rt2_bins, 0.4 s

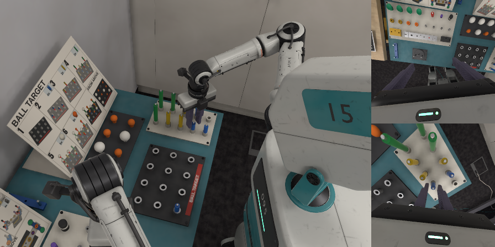R 256 -470 917, 0 0 -100, -87 -49 0, 29. L 470 59 1216, 0 0 -100, 0 -100 0, 128. Camera 374 313 1949, -7 -60 -80, -100 4 6

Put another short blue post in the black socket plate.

0 128 128 112 128 128 128 196 128 128 128 128 128 128 0
